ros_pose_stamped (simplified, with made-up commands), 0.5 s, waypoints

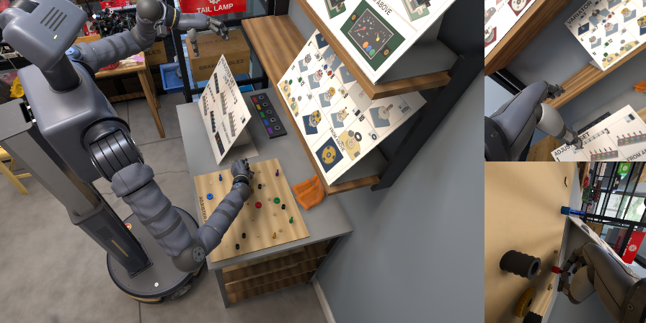R 503 -197 36, 83 15 -54, -17 99 0, 0, tips 17 36 106, 19 54 108, 6 44 67, -10 41 60, -21 40 54. L 511 45 492, 38 -15 -91, -85 34 -41, 96, tips 15 12 123, 21 -106 124, 4 -106 125, -13 -107 122, -28 -104 102. Base. Camera 74 -769 1082, 33 48 -81, 82 -57 -1
right_pose: {position: {x: 0.5030, y: -0.1973, z: 0.0362}, orientation: {x: -0.074, y: 0.876, z: 0.043, w: 0.476}}
right_gripper: {position: 0.0000}
right_thumb: {thumb_x: 0.0174, thumb_y: 0.0363, thumb_z: 0.1062}
right_index: {index_x: 0.0188, index_y: 0.0539, index_z: 0.1084}
right_middle: {middle_x: 0.0064, middle_y: 0.0440, middle_z: 0.0672}
right_ring: {ring_x: -0.0097, ring_y: 0.0412, ring_z: 0.0600}
right_little: {little_x: -0.0212, little_y: 0.0402, little_z: 0.0543}
left_pose: {position: {x: 0.5106, y: 0.0452, z: 0.4916}, orientation: {x: -0.548, y: 0.810, z: -0.173, w: 0.115}}
left_gripper: {position: 0.0960}
left_thumb: {thumb_x: 0.0150, thumb_y: 0.0120, thumb_z: 0.1231}
left_index: {index_x: 0.0211, index_y: -0.1057, index_z: 0.1242}
left_middle: {middle_x: 0.0040, middle_y: -0.1062, middle_z: 0.1253}
left_ring: {ring_x: -0.0125, ring_y: -0.1069, ring_z: 0.1215}
left_little: {little_x: -0.0281, little_y: -0.1044, little_z: 0.1022}
base: {forward: 0.0000, left: 0.0000, turn_left: 0.000}

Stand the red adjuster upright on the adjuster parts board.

right_pose: {position: {x: 0.4967, y: -0.1988, z: 0.0314}, orientation: {x: -0.074, y: 0.876, z: 0.043, w: 0.475}}
right_thumb: {thumb_x: 0.0175, thumb_y: 0.0384, thumb_z: 0.1053}
right_index: {index_x: 0.0192, index_y: 0.0511, index_z: 0.1066}
right_middle: {middle_x: 0.0064, middle_y: 0.0441, middle_z: 0.0675}
right_ring: {ring_x: -0.0098, ring_y: 0.0411, ring_z: 0.0600}
right_little: {little_x: -0.0209, little_y: 0.0407, little_z: 0.0538}
left_pose: {position: {x: 0.5107, y: 0.0453, z: 0.4915}, orientation: {x: -0.548, y: 0.810, z: -0.173, w: 0.115}}
base: {forward: 0.0000, left: -0.0001, turn_left: 0.000}
